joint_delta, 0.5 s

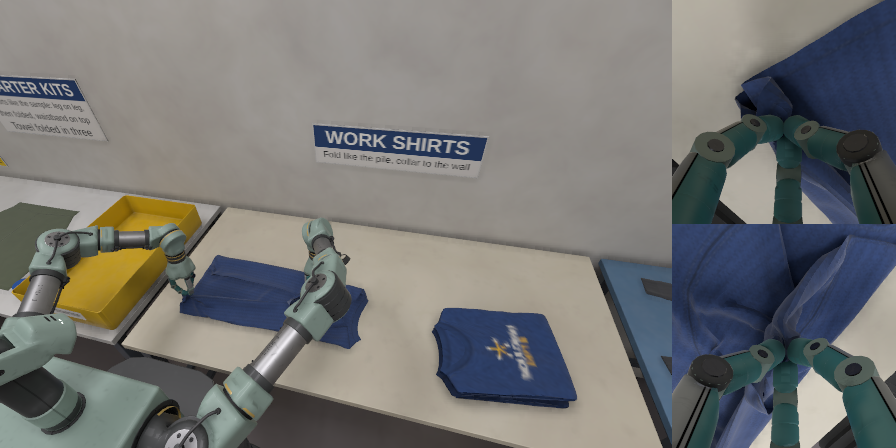R joints 105 29 -121 63 -94 99 -4, 590 -268 128, -14 0 -99, -99 0 14, 2, tips 0 -8 148, 8 6 149, -7 5 148. L joints 103 32 -121 85 -95 86 21, 526 214 71, -15 0 -99, 99 0 -15, 0, tips 0 8 148, 7 -5 148, -7 0 146. Torso joints 327. Base. Camera -67 -540 1045, 72 22 -66, 26 -97 -4

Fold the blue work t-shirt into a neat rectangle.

R422439510360504461455516t500521488i474483481m524485483 L463442488351546569372516t500481489i476514482m522508485 B500500500
